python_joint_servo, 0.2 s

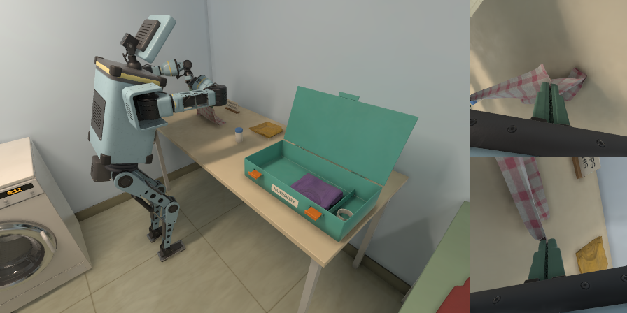R joints 111 13 -93 100 53 -80 5, 545 31 982, 57 11 -81, 82 -9 57, 2. L joints 106 48 -78 65 110 -97 161, 562 341 988, -18 -41 -90, 57 70 -43, 2. Torso joints 443. Base. Camera -255 -1268 1547, 51 67 -55, 79 -62 -2
right.servo_j([1.935, 0.226, -1.620, 1.752, 0.920, -1.396, 0.081])
right.gripper.move(0.002)
left.servo_j([1.847, 0.842, -1.370, 1.129, 1.914, -1.692, 2.810])
left.gripper.move(0.002)
torso.move(0.443)
base.move(0.000, 0.000, 0.000)

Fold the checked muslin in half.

right.servo_j([1.897, 0.230, -1.649, 1.837, 0.864, -1.431, 0.163])
right.gripper.move(0.000)
left.servo_j([1.787, 0.916, -1.364, 1.248, 1.933, -1.658, 2.863])
left.gripper.move(0.000)
